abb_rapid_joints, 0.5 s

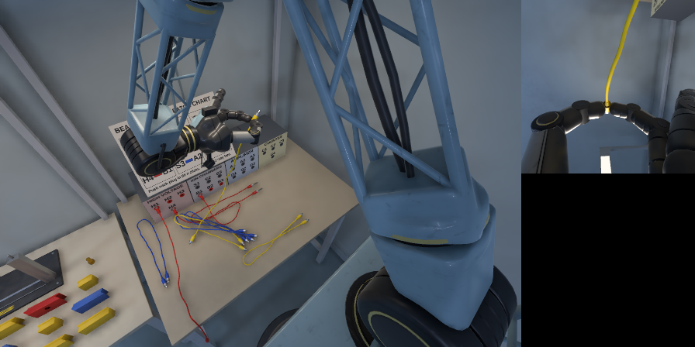R joints 0 31 22 124 106 -96 -112, 566 -105 570, 3 -98 -20, 100 3 0, 5, tips 0 -17 159, 30 120 161, 0 12 162, -30 126 155. Torso joints 816. Camera 142 217 952, 51 -42 -75, -64 -77 0
MoveAbsJ [0.1,31.2,21.9,124.3,105.7,-96.4,-112.0], vmax, fine, tool0;
g_MoveTo 5.4;
Set_thumb [0.0,-16.8,158.8];
Set_index [30.3,120.0,161.1];
Set_middle [0.0,11.9,161.8];
Set_ring [-30.3,126.3,155.4];
Set_torso [815.9];

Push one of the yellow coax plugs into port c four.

MoveAbsJ [5.6,16.7,20.7,125.6,103.6,-93.2,-126.2], vmax, fine, tool0;
g_MoveTo 0.0;
Set_thumb [0.0,0.3,147.5];
Set_index [30.3,125.9,155.4];
Set_middle [0.0,-15.2,142.3];
Set_ring [-30.3,126.5,155.8];
